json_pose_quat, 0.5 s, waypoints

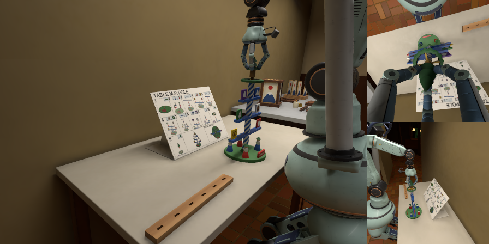R 247 -37 381, -3 -2 -100, 67 74 -4, 29, tips 0 -23 146, 20 11 146, -19 10 146. Base. Camera -170 825 393, 65 -71 -26, -73 -68 2
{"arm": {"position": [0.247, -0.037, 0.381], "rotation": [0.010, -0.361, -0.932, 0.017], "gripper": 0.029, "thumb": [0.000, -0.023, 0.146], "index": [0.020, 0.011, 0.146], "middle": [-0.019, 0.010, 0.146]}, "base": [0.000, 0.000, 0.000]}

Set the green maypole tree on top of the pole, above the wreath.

{"arm": {"position": [0.247, -0.037, 0.371], "rotation": [0.009, -0.361, -0.932, 0.017], "gripper": 0.014, "thumb": [0.000, -0.020, 0.145], "index": [0.015, 0.007, 0.144], "middle": [-0.015, 0.007, 0.144]}}
